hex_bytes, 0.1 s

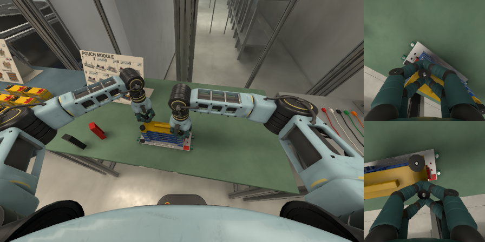R -3 485 275, 0 100 0, 94 0 -33, 0, tips 19 -5 131, 19 3 130, -19 6 131, -19 -3 129. L -176 487 364, 0 100 0, 89 0 45, 0, tips 19 1 130, 19 -7 132, -19 -3 130, -19 5 131. Base. Head 0 54. Camera 623, 0 82 58, 100 0 0

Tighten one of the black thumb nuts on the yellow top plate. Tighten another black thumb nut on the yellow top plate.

7FC7FE8038027FEAC0FFF8008008008008008008008008008008008008018077FE803809ACAFF7800800800800800800800800800800800800800800800800800
